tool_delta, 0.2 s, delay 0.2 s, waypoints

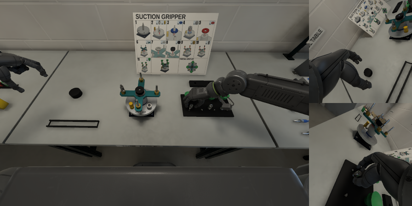R 177 461 283, 0 100 0, -97 0 26, 27, tips 12 20 104, 20 59 106, 5 59 106, -8 34 55, -18 32 50. L -398 272 259, 0 100 0, -42 0 -91, 64, tips 12 -1 105, 20 -78 105, 5 -78 105, -9 -34 56, -18 -33 50. Base. Head 0 57. Camera 494, 0 84 54, 100 0 0

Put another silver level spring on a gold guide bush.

R500500500500500499489t500504500i500493500m500493500r500500500l500500500 L499500500500500500501t500500500i500500500m500500500r500500500l500500500 B500500500 E498499
